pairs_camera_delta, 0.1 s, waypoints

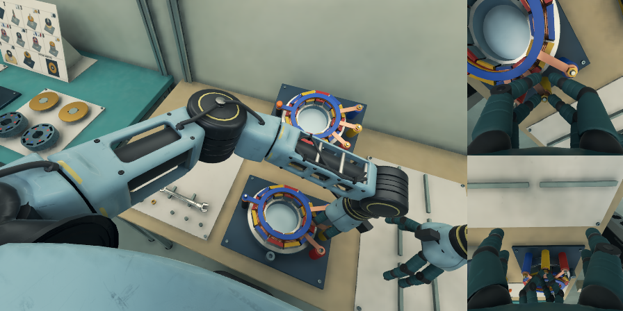R 380 219 506, -23 45 86, -38 77 -51, 112, tips 19 -66 132, 19 66 131, -19 66 131, -19 -66 131. L 243 170 558, -4 49 87, 85 -44 29, 8, tips 19 12 131, 19 -13 131, -19 -13 131, -19 12 131. Base. Camera 1531, 0 -55 -83

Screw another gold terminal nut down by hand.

R: position x=+0 y=+0 z=+0 rotation rx=+0.2 ry=+0.4 rz=-0.1 thumb thumb_x=+0 thumb_y=+0 thumb_z=+0 index index_x=+0 index_y=+0 index_z=+0 middle middle_x=+0 middle_y=+0 middle_z=+0 ring ring_x=+0 ring_y=-1 ring_z=+0 | L: position x=+4 y=-2 z=+1 rotation rx=+0.5 ry=+7.4 rz=+11.3 grip=-1 thumb thumb_x=+0 thumb_y=+0 thumb_z=+0 index index_x=+0 index_y=+0 index_z=+0 middle middle_x=+0 middle_y=+7 middle_z=-3 ring ring_x=+0 ring_y=-6 ring_z=-2 | base forward=+0 left=+0 turn_left=+0.0
